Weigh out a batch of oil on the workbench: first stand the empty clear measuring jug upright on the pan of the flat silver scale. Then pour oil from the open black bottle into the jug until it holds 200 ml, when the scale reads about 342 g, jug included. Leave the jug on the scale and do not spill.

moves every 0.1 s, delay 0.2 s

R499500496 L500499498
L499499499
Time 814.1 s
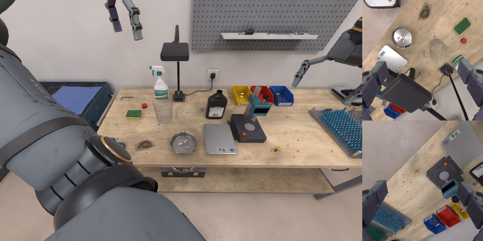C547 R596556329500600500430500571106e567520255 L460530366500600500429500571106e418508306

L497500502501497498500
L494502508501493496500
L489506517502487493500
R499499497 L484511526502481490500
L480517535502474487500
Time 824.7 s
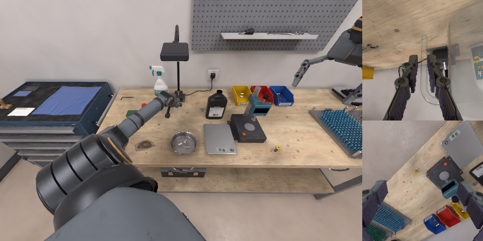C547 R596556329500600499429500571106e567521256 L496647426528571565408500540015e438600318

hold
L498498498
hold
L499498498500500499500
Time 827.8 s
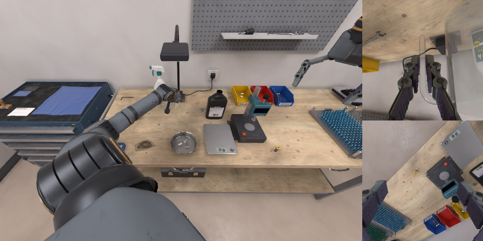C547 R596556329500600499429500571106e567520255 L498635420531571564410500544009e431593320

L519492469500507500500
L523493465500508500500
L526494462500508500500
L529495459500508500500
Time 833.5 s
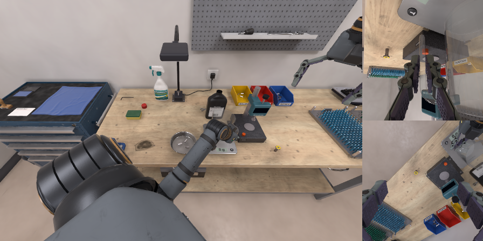C547 R596556329500600499429500571106e566521256 L567639353560571538446500584009e480625275

L500504499
L500503499
L499503498
L499502498
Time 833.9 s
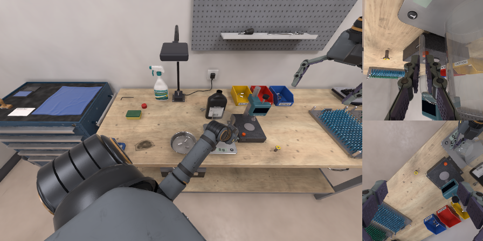C547 R596556329500600499429500571106e566521256 L568641353560571538446500584009e479625275

L500502498
hold
hold
hold
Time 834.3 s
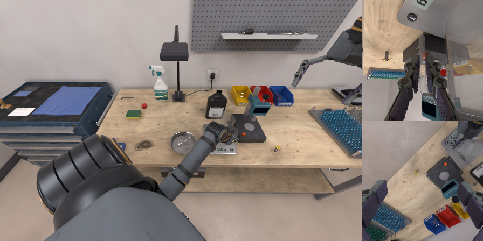C547 R596556329500600499429500571106e566521256 L568641353560570539446499584009e479625274

hold
hold
L499500499499500500514
L500500499499500500517
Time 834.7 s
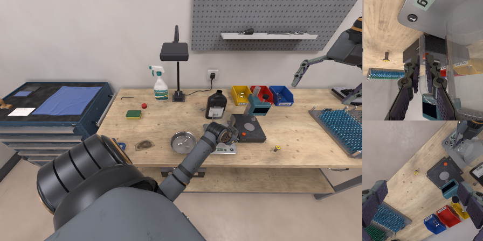C547 R596556329500600499429500571106e566521256 L568642353560570539446499584009e479625274

hold
L500499498
hold
hold
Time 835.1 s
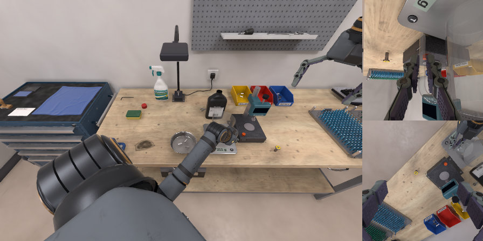C547 R596556329500600499429500571106e566521256 L568642353559571538446500584026e479625275

L498497497
L497496496
L496494495
L495494494
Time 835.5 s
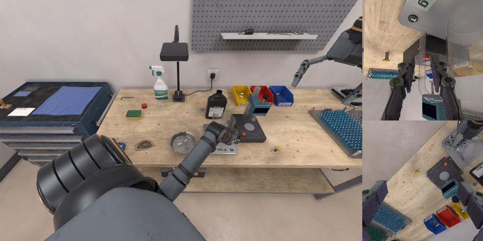C547 R596556329500600499429500571106e566521256 L568642352559571538446500584026e479625274

L494493493
L493493492
L492492492
L491490492
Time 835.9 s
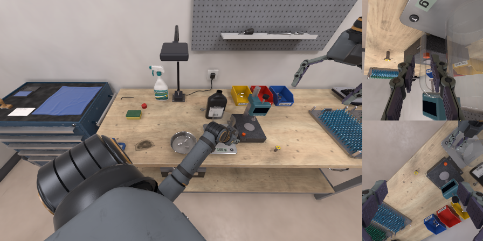C547 R596556329500600499429500571106e566521256 L566640351559571538446500584026e478625273

L491490493
L491489493
L491489493
L491488493
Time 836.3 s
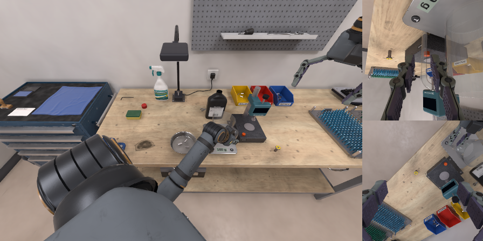C547 R596556329500600499429500571106e566521256 L563637349559571538446500584026e477625271

L491488493
L491488493
L491487494
L491487496
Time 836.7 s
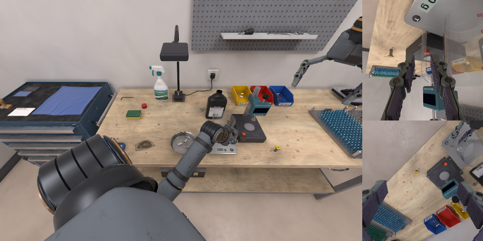C547 R596556329500600499429500571106e566521256 L561634347560571538446500584026e475626270

L492486498498498497500
L492486499494495494500
L493486500491492491500
L493486500489491489500
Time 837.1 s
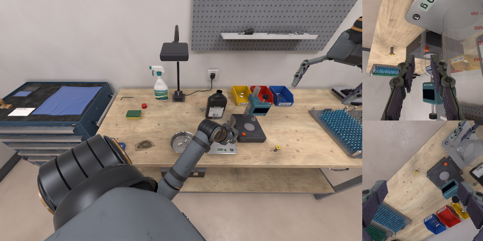C547 R596556329500600499429500571106e566521256 L558631346560570538445501584026e473626272

L492485500488490488500
L492485500488490488500
L491485500487490488500
L491485501488491488500
